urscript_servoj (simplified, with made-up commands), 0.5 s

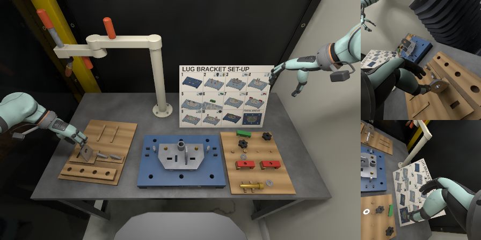R joints 48 80 -35 103 116 -74 12, 481 -314 353, -1 0 -100, 76 65 -1, 60, tips 13 3 104, 18 76 105, 3 76 105. L joints 37 70 -51 73 146 -88 -74, 412 397 135, -1 0 -100, 10 100 0, 24, tips 12 -21 105, 20 -58 105, 6 -58 105. Torso joints 365. Base. Head 0 50. Camera 83 1 690, 62 0 -78, 0 -100 0
right: servoj([0.8337, 1.4020, -0.6050, 1.7958, 2.0281, -1.2946, 0.2060])
right: rq_move(64)
right: set_thumb([0.013, 0.003, 0.104])
right: set_index([0.018, 0.076, 0.105])
right: set_middle([0.003, 0.076, 0.105])
left: servoj([0.6452, 1.2199, -0.8860, 1.2662, 2.5467, -1.5355, -1.2977])
left: rq_move(178)
left: set_thumb([0.012, -0.021, 0.105])
left: set_index([0.020, -0.058, 0.105])
left: set_middle([0.006, -0.058, 0.105])
set_torso([0.365])
set_base([0.000, 0.000, 0.0000])
set_head([0.0016, 0.8714])

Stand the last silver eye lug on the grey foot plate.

right: rq_move(65)
right: set_index([0.017, 0.076, 0.105])
left: servoj([0.6394, 1.2049, -0.8878, 1.2507, 2.5283, -1.5251, -1.3096])
left: set_thumb([0.013, -0.021, 0.105])
left: set_index([0.020, -0.057, 0.105])
